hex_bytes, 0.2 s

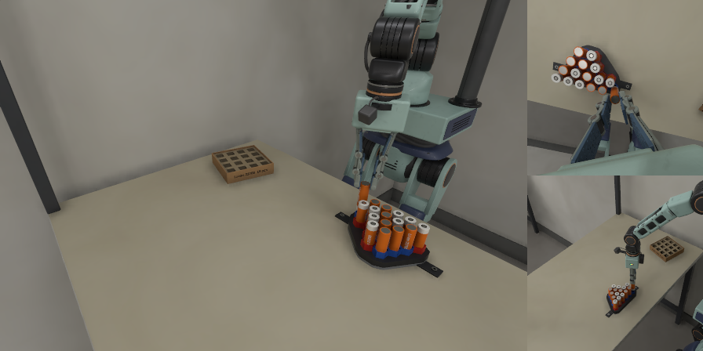R 224 337 577, -1 100 1, -94 -1 34, 20. Base. Camera 462, 0 50 87, 100 0 0

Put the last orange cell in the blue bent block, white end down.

8137D0809800800800EB9800800800
